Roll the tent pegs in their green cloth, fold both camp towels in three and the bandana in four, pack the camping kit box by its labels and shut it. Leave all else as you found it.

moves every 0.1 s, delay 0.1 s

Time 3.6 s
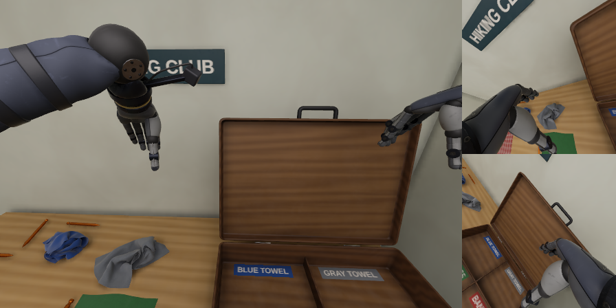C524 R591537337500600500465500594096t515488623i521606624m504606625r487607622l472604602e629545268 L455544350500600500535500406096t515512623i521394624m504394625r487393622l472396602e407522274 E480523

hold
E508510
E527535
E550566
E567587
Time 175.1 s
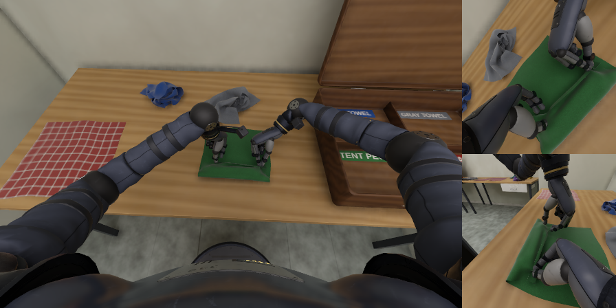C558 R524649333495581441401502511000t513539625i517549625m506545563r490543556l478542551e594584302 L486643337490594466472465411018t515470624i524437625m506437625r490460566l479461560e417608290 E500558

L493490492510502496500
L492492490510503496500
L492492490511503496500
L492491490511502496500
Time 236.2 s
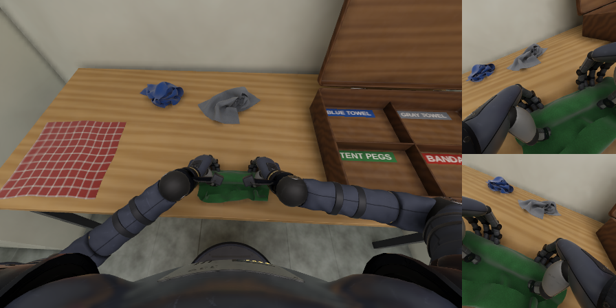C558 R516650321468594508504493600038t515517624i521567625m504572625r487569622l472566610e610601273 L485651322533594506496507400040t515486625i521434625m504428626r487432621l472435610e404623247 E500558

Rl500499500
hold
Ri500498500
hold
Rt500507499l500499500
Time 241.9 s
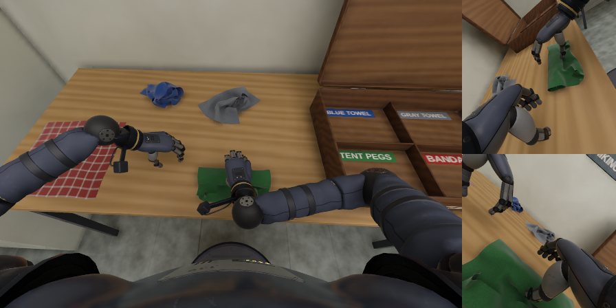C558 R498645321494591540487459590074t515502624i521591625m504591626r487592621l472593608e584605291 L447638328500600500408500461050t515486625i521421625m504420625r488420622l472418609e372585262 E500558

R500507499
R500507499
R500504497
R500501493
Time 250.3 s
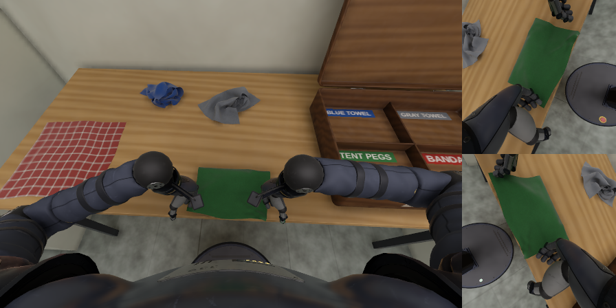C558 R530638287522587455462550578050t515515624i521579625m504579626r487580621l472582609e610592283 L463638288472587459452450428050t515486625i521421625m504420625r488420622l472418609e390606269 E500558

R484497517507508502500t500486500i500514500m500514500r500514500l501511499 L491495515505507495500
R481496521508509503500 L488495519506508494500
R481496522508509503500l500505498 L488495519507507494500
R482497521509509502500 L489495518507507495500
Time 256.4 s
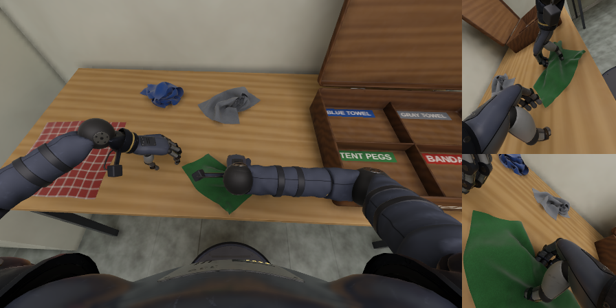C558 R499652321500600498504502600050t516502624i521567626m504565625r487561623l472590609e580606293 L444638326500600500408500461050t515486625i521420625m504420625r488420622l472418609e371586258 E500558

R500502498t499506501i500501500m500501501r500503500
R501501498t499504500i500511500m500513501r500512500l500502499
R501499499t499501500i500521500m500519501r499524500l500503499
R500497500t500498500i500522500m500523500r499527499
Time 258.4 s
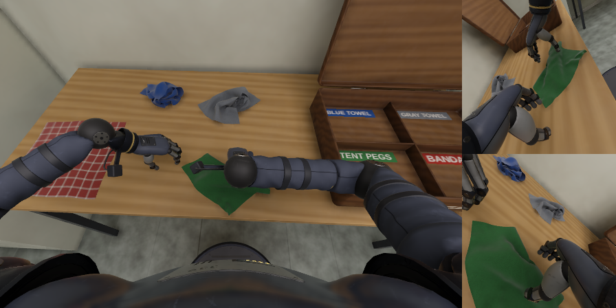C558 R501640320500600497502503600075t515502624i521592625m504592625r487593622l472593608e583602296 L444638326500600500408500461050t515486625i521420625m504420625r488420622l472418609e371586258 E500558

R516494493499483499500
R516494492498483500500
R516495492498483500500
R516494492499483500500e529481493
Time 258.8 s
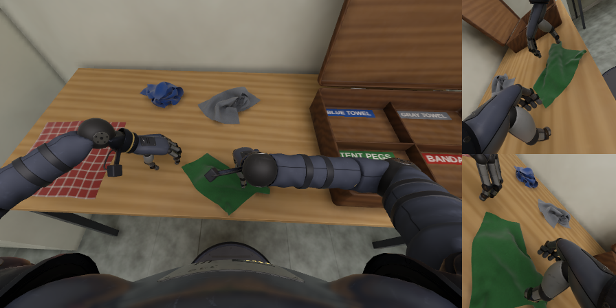C558 R507638317502600495477505597075t515502624i521592625m504592625r487593622l472593608e595596293 L444638326500600500408500461050t515486625i521420625m504420625r488420622l472418609e371586258 E500558

R516494492499483500500
R516494492498483499500
R515494492498483499500
R515494492499483500500
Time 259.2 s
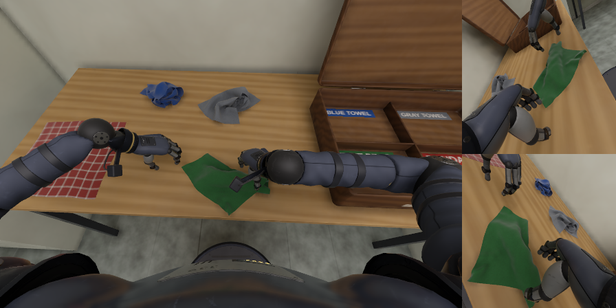C558 R515635314504600494452507588075t515502624i521592625m504592625r487593622l472593608e607588290 L444638326500600500408500461050t515486625i521420625m504420625r488420622l472418609e371586258 E500558

R516495492499483500500
R515495493498485500500
R509496496499491500500
hold
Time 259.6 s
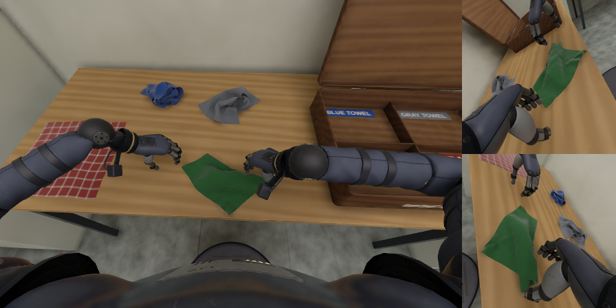C558 R521633311506600494433509574075t515502624i521592625m504592625r487593622l472593608e615581285 L444638326500600500408500461050t515486625i521420625m504420625r488420622l472418609e371586258 E500558

hold
hold
R489505495504497505500t500508500i500491500m500491500r500492500l501492501 L507502502502500494500
R479509491508494510500t500512500i500488500m500488500r500489500l501489501 L515504505504500488500
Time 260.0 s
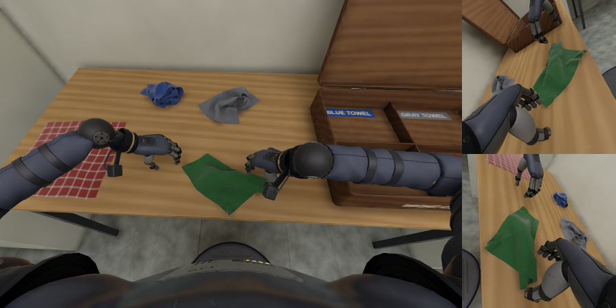C558 R521633310505600495432507573075t515502624i521591625m504592625r487592622l472593608e615582284 L445638326501600501408501461050t515486625i521420625m504420625r488420622l472418609e371586257 E500558

R475509488510493512500t500503500i500499500m500497500r500494500l500496501 L517505506505500487500
R474509489511493513500t500505500i500498500m500499500r500494500l500497500e498518487 L516505506506500487500
R474510489511493513500t500502500i500496500m500497500r500497500 L517505505506500486500
R475510490510494513500t500504500i500495500r500497500 L517505506506500486500
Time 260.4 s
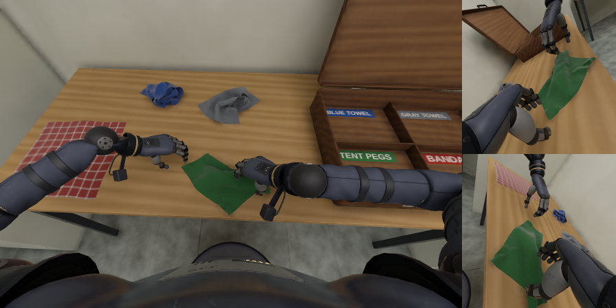C558 R509637306487599509425484565058t515511625i521584625m504584625r487582622l473583609e614591278 L453640329521597509410523462050t515486625i521420625m504420625r488420622l472418609e373592255 E500558

R476511490510494513500t500501500i500499500m500499500 L517505506506500486500
R475510490510493513500t500507500i500497500m500499500 L516505506506500487500
R475510489511493512500t500502500i500498500 L517506506506500487500
R477510490510494511500t500506500i500495500m500497500 L516506505505500487500
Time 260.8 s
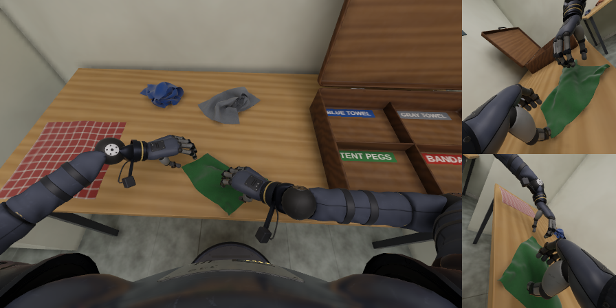C558 R497641302466592521425460553049t515516625i521579625m504581625r487580622l473582609e611601270 L461642332540590517417544466050t515486625i521420625m504420625r488420622l472418609e379601252 E500558

R486509494506497507500t500498500i500501500m500499500 L510506503503499492500
R496507498502499503500 L503506501
R500506500i500502500 L500506500
R500507500 L500506500
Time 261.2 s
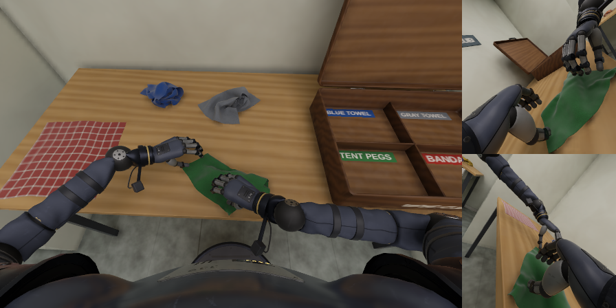C558 R491645300458587527427450546049t515515625i521579625m504580625r487580622l473582609e609606265 L465645333549585521422553467050t515486625i521420625m504420625r488420622l472418609e383606250 E500558

R500507500 L500506500
R500505500 L500506500
R500505500 L500506499
R500506500 L500506500
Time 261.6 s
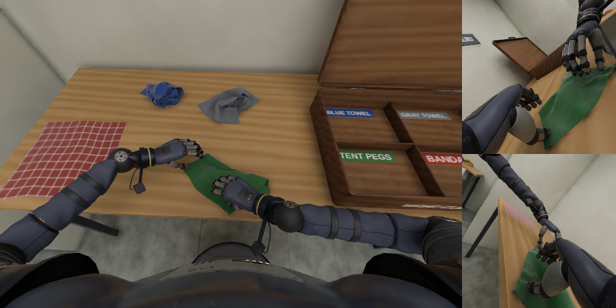C558 R491647300458587526427450546050t515515625i521579625m504580625r487580622l473582609e609607264 L465647333549585521422553467050t515486625i521420625m504420625r488420622l472418609e384607250 E500558

hold
L500501500
hold
Rt500498500
R501501500 L500501499
R504501499 L500501495
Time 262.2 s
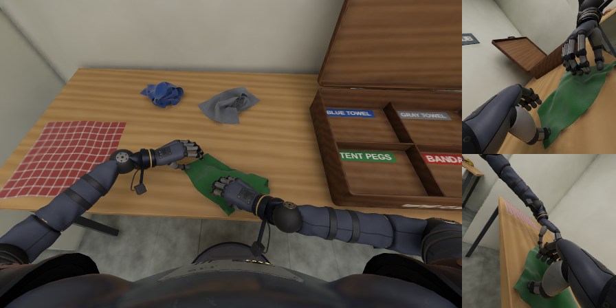C558 R491648300458587526427450546049t515516624i521579625m504580625r487580622l473582609e609607263 L465648333549585521422553467049t515485624i521420625m504420625r488420622l472418609e384607250 E500558

R506501497t500497500e506496498 L500501490t500502500
R508501496t500496500 L500500487t500503500
R509500495 L500500486
R509500495t500495500 L499500486t500504500
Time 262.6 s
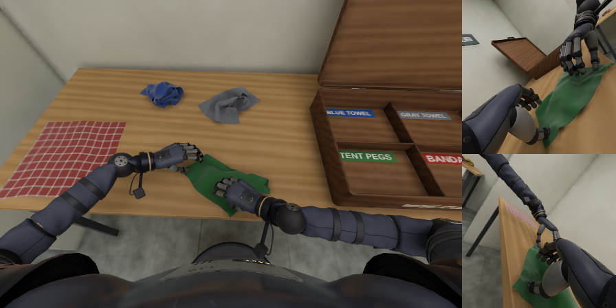C558 R494648299458587526427450546048t515516624i521579625m504580625r487580622l473582609e612605261 L465648329549585521422553467049t514484624i521420625m504420625r488420622l472418609e382606246 E500558

R508501496 L499500486t501503500e494494492
R508501496 L500501487t501503500e494494492
R509501496 L500501487t501503500
R508501496t500495501 L501501487
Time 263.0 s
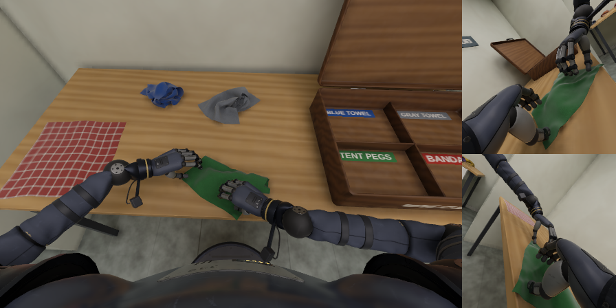C558 R498648297458587526427450546049t515515624i521579625m504580625r487580622l473582609e615603258 L464648323548585521422553467049t514485624i521420625m504420625r488420622l472418609e380603242 E500558

R508501497 L503500488
R508501498 L504501488t502504501
R509501498t499494500 L504501489
R509501498 L504501488
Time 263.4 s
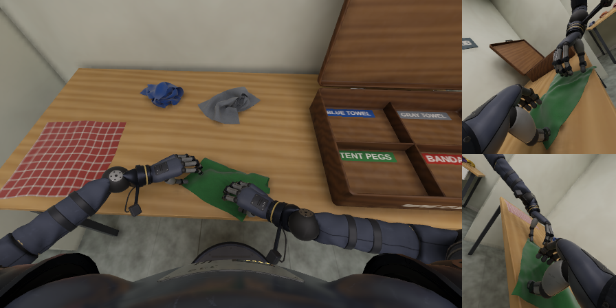C558 R501648296458587526427450546049t516515625i521579625m504580625r487580622l473582609e617601256 L465648318548585521422553467050t514485624i521420625m504420625r488420622l472418609e378602239 E500558

R508501498 L504501488
R508502498 L504501488
R508502498 L504501488t502503500
R508501498 L504501488
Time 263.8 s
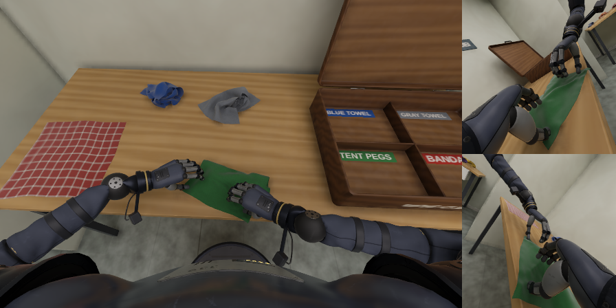C558 R505648295458587526427450546050t515515624i521579625m504580625r487580622l473582609e620599253 L467648313548585521422553467050t514486625i521420625m504420625r488420622l472418609e377601236 E500558

R509501498t499494500 L504501488t502503500
R509501499 L505501488
R509502499 L507501489t502503500
R510502499 L508501489
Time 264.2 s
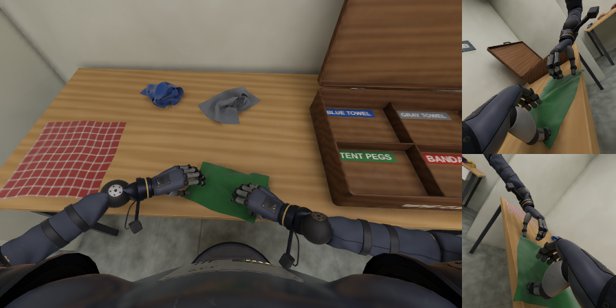C558 R508648294458587526427450546050t515514624i521579625m504580625r487580622l473582609e622597250 L469648308548585521422553467050t515486625i521420625m504420625r488420622l472418609e376600234 E500558

R510501500 L508501489
R510501499 L508501489
R509501499 L508501489
R509502499 L507501489t502502500e499498499
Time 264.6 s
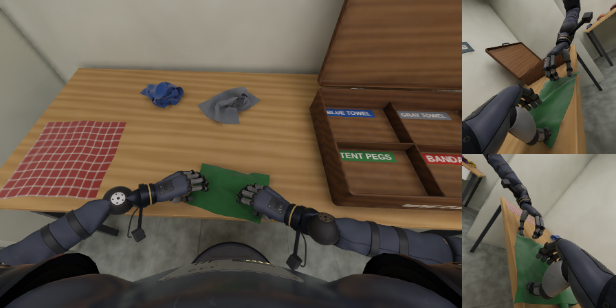C558 R513648293458587526427450546050t515514624i521579625m504580625r487580622l473582609e624594247 L472648303548585521422553467051t515486624i521420625m504420625r488420622l472418609e376599232 E500558

R509501500 L507501489e498498499
R507498500 L505498493e498498500
R503495500 L502495498t501502500e498497501
R501493501 L499492501t499500500e497495502
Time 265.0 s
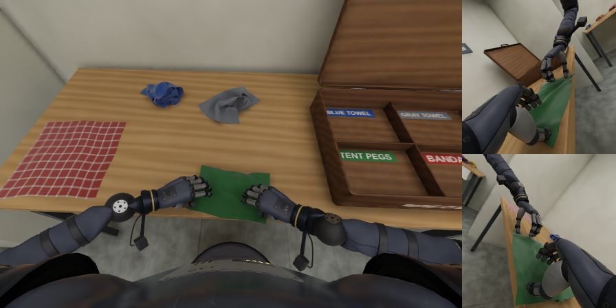C558 R516647293458587526427450546054t515511624i521579625m504580625r487580622l473582609e626591246 L474647299548585521422553467052t517488624i521420625m504420625r488420622l472418609e375597233 E500558

R501491501t500503500 L498491501t498498500e496494502
R501491500t501504500 L499491500e496494502
R501492499t501504500 L499492500e496494502
R501495500 L499495500
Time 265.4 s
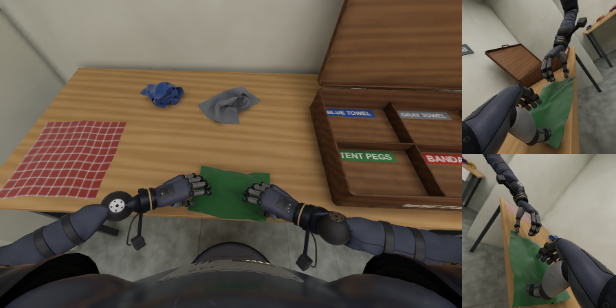C558 R516644293458587526427450546052t515512624i521579625m504580625r487580622l473582609e627589247 L474644299549585521422553467051t515486624i521420625m504420625r488420622l472418609e373595233 E500558

R500498500
Rt500501500
hold
Rt500499500i500501500m500501500r500501500l500501500
R498498503499504499500t500491500i500510500m500509500r500509500l500506500 L497498503499500502500
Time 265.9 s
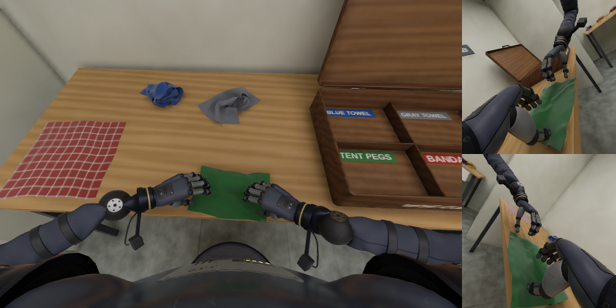C558 R516643293458587527427450546051t515514624i521579625m504580625r487580622l473582609e627589247 L473643299549585521422553467050t515486624i521420625m504420625r488420622l472418609e373594234 E500558

R496494508496509496500t500485500i500515500m500515500r500515500l500511499 L493494507498500505500
R494491512494512495500t500488500m500512500 L490492509497500506500
R494491512494514494500e490510520 L489492510497500507500
R494492511494514494500l500504499e487514519 L489492510497500508500
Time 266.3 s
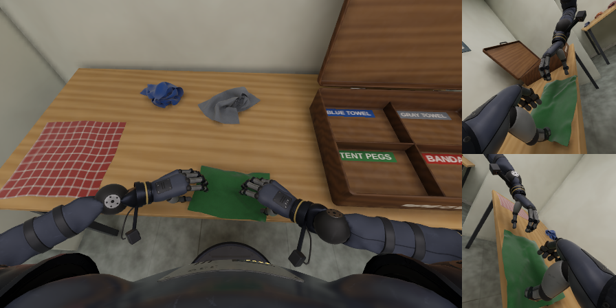C558 R515641297466590526432457559078t515500625i521594626m504594625r487594622l473593608e624592254 L470641302542589518418546465050t515486624i521420625m504420625r488420622l472418609e370589239 E500558

R494491511494513494500 L490491510497500507500
R494491511494513494500 L490491510497500507500
R495491512494514494500 L490491511497500507500
R495492512494514494500 L490492511497500507500
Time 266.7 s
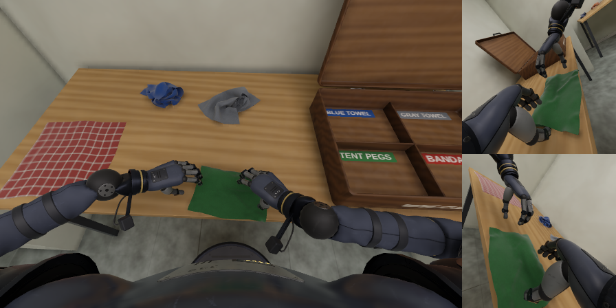C558 R513637302480595523442469576080t515499624i521594626m504594625r487595622l473594607e616600262 L465637306532594513414535463050t515486624i521420625m504420625r488420622l472418609e369587243 E500558

R494492512494514494500 L490492510497500507500
R493495512494514495500 L489495511497500507500
R491502512494515497500 L487499513498500507500
R490507512494516498500e468519514 L486502514498500506500
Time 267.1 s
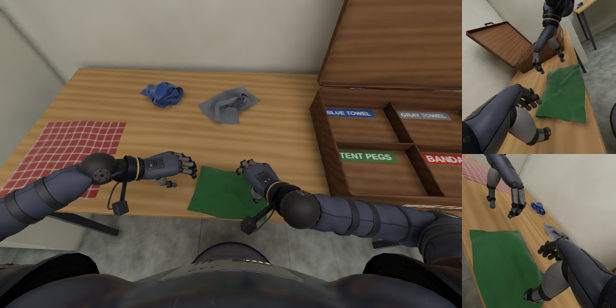C558 R510635307491598517458481589080t515499624i521594626m504594625r487595622l473594607e603610269 L460635311522597509411524462050t515486624i521420625m504420625r488420622l472418609e369586247 E500558

R490507513494516499500 L486503514497501506500
R490507513494516499500 L486503515497500506500
R490507513494516498500 L486503515498500507500
R490507513495516498500 L486503514498500507500
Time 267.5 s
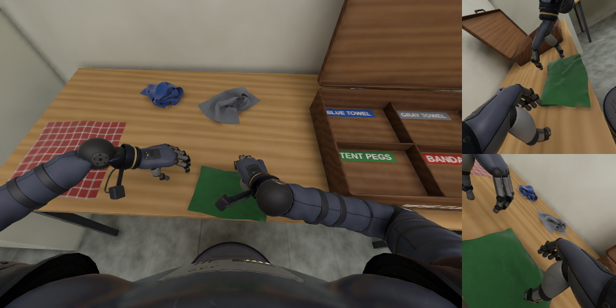C558 R506638312496600508481491598080t515499624i521594626m504594625r487595622l473594607e588616274 L453636318513599505409514461050t515486624i521420625m504420625r488420622l472418609e370587251 E500558

R490507513495515499500 L486503514497500506500
R491508512494515499500 L486504515497500506500
R491508512494516499500 L486503515498500506500
R493505509496512499500 L489502511498500505500
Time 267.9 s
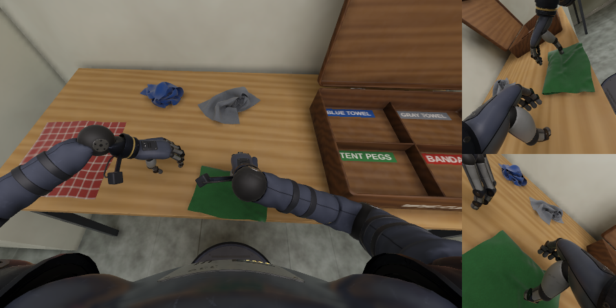C558 R502642317499600500505500600080t515499624i521594626m504594625r487595622l473594607e575620276 L446638324503600501408503461050t515486624i521420625m504420625r488420622l472418609e372588256 E500558

R497502504
R500500501500501500500
hold
hold
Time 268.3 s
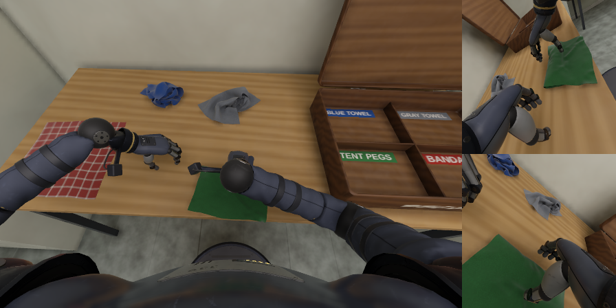C558 R501643319499600497513503599080t515499624i521594626m504594625r487595622l473594607e572621276 L444638326500600500408500461050t515486624i521420625m504420625r488420622l472418609e372588257 E500558

hold
hold
L500500501
hold
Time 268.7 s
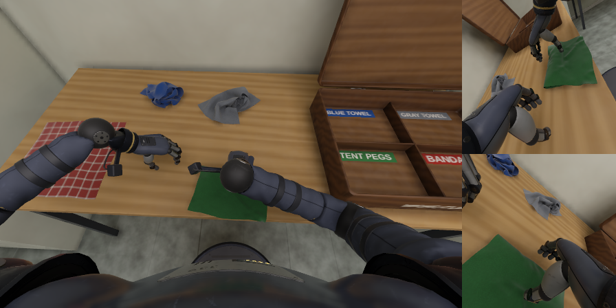C558 R501643319499600497513503599080t515499624i521594626m504594625r487595622l473594607e572621276 L444638326500600500408500461050t515486624i521420625m504420625r488420622l472418609e372588257 E500558

L500500500
hold
hold
R500504500
R500508500
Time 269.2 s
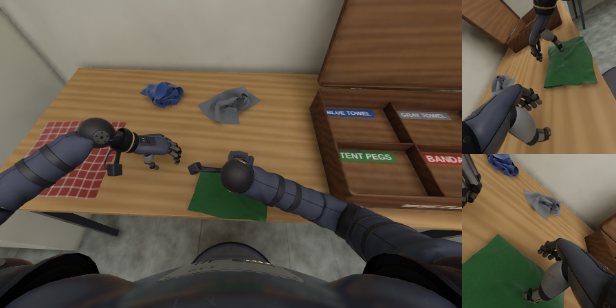C558 R501643319499600497513503599080t515499624i521594626m504594625r487595622l473594607e572621276 L444638326500600500408500461050t515486624i521420625m504420625r488420622l472418609e372588257 E500558

R500510500
R500510500e503500500
R500510500
R500510500
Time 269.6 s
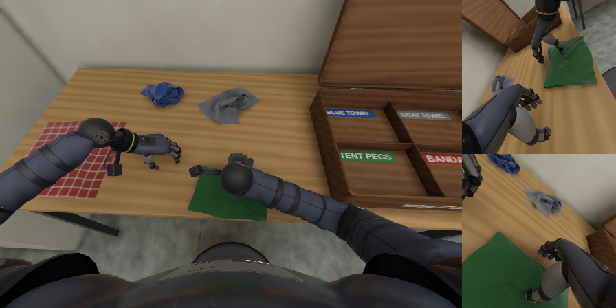C558 R501647319500600497513503599080t515499624i521594626m504594625r487595622l473594607e573621275 L444638326500600500408500461050t515486624i521420625m504420625r488420622l472418609e372588257 E500558

R500508499
R500506500
R500505500
R500505500
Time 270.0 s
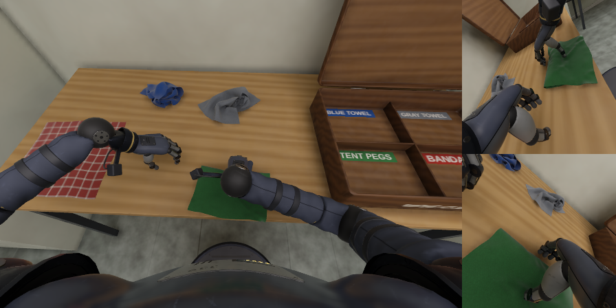C558 R500650319499600497513503599080t515499624i521594626m504594625r487595622l473594607e574622274 L444638326500600500408500461050t515486624i521420625m504420625r488420622l472418609e372588257 E500558

R500505500
R500505500
hold
hold
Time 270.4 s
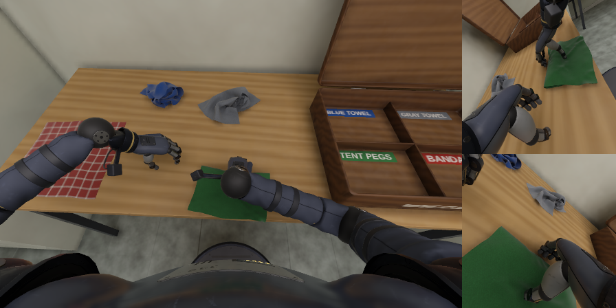C558 R500652319499600498513502599080t515499624i521594626m504594625r487595622l473594607e574622274 L444638326500600500408500461050t515486624i521420625m504420625r488420622l472418609e372588257 E500558

hold
Rt500504500i500496500m500495501r500497500l500495502
R501502499t500505500r500496500
Ri500496500m500495500r500496500l500495501
Rt500505500i500496500m500495500r500496500l500496500
